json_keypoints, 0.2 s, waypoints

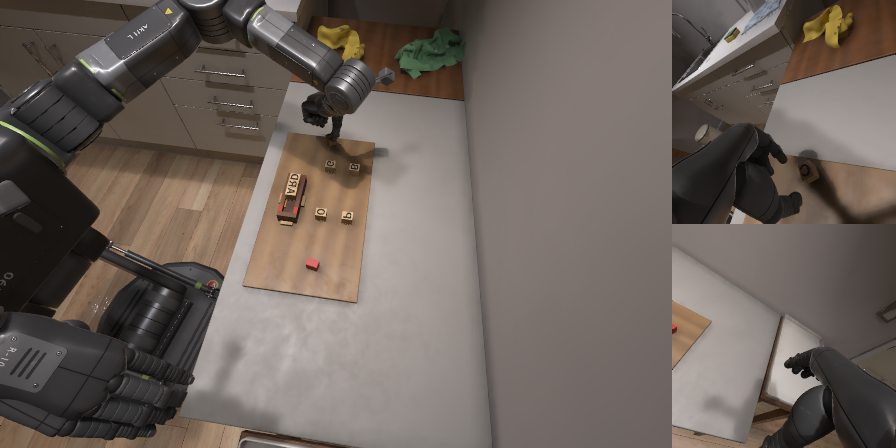R 421 -62 252, 0 0 -100, 100 0 0, 96, tips 15 -12 123, 21 106 124, 4 106 125, -13 107 122, -28 104 102. L 438 524 73, 0 -1 -100, 77 -64 1, 24, tips 15 -19 124, 15 -74 125, 6 -44 74, -10 -41 66, -21 -40 58. Camera 636 -21 638, -14 46 -87, 95 32 2
{"right": {"points": [420.8, -61.5, 371.7, 362.6, -61.8, 251.8, 478.6, -61.7, 251.6], "thumb": [15.0, -11.9, 123.1], "index": [21.1, 105.6, 124.2], "middle": [3.9, 106.2, 125.3], "ring": [-12.5, 106.7, 121.6], "little": [-28.2, 104.4, 102.2]}, "left": {"points": [437.7, 525.5, 193.5, 454.6, 510.2, 73.6, 420.4, 538.4, 73.4], "thumb": [14.9, -19.5, 124.3], "index": [15.2, -74.1, 125.3], "middle": [6.5, -43.6, 73.8], "ring": [-10.0, -40.9, 65.6], "little": [-21.4, -40.3, 58.5]}}

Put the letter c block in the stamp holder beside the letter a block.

{"right": {"points": [420.9, -61.8, 371.5, 362.8, -61.9, 251.6, 478.8, -61.8, 251.5]}, "left": {"points": [440.4, 541.1, 180.1, 456.2, 525.7, 60.1, 424.4, 556.6, 60.1], "thumb": [15.0, -18.9, 124.3], "index": [15.2, -73.6, 125.3], "middle": [6.5, -43.8, 73.7], "ring": [-10.0, -40.0, 65.7], "little": [-21.5, -39.3, 59.2]}}
